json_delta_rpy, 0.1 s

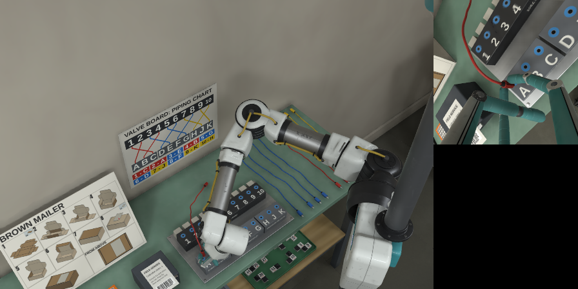R 496 -26 94, 44 -23 -87, -77 40 -49, 38, tips 0 54 154, 12 3 200, -10 2 200. Base. Camera 153 752 1565, 23 -63 -74, -95 -32 -2

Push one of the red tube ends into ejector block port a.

{"arm": {"grip": 0.13}}
